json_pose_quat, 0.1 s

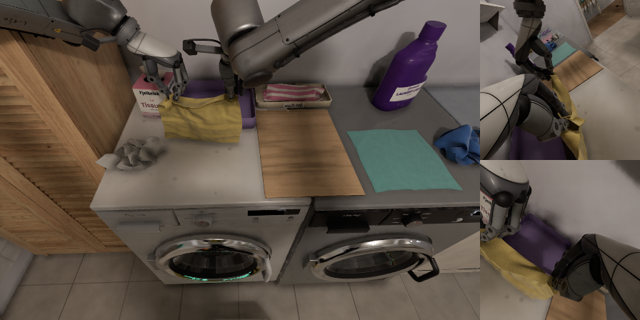R 657 24 208, 1 0 -100, 100 2 1, 0, tips 18 46 132, 25 60 134, 6 59 134, -11 56 132. L 658 177 205, 0 -2 -100, -5 100 -2, 0, tips 18 -44 133, 24 -59 135, 6 -58 134, -11 -55 132. Base. Head 0 49. Camera 135 1 548, 66 0 -76, 0 -100 0
{"right": {"position": [0.657, 0.024, 0.208], "rotation": [0.000, 0.700, 0.714, 0.003], "gripper": 0.000, "thumb": [0.018, 0.046, 0.132], "index": [0.025, 0.060, 0.134], "middle": [0.006, 0.059, 0.134], "ring": [-0.011, 0.056, 0.132]}, "left": {"position": [0.658, 0.177, 0.205], "rotation": [0.000, 0.026, -1.000, 0.011], "gripper": 0.000, "thumb": [0.018, -0.044, 0.133], "index": [0.024, -0.059, 0.135], "middle": [0.006, -0.058, 0.134], "ring": [-0.011, -0.055, 0.132]}, "base": [0.000, 0.000, 0.000], "head": [0.000, 0.851]}

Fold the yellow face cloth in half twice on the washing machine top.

{"right": {"position": [0.673, 0.026, 0.229], "rotation": [0.001, 0.700, 0.714, 0.004], "thumb": [0.019, 0.058, 0.127], "index": [0.023, 0.051, 0.131], "middle": [0.006, 0.057, 0.133]}, "left": {"position": [0.677, 0.179, 0.226], "thumb": [0.019, -0.059, 0.127], "index": [0.023, -0.049, 0.131], "middle": [0.006, -0.055, 0.133]}}
